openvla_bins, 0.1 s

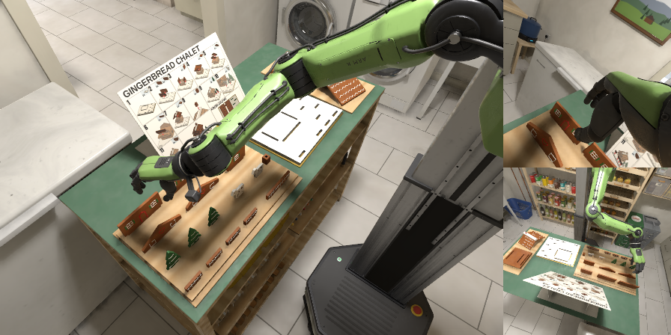R -238 62 774, -27 57 78, -93 -35 -7, 50, tips 15 16 124, 21 80 126, 4 81 125, -12 82 122. Base. Camera 836, -1 -62 -78

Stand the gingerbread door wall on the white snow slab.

118 127 130 127 139 134 131 128 129 128 128 128 128 128 127 128 128 128 128 128 128 128
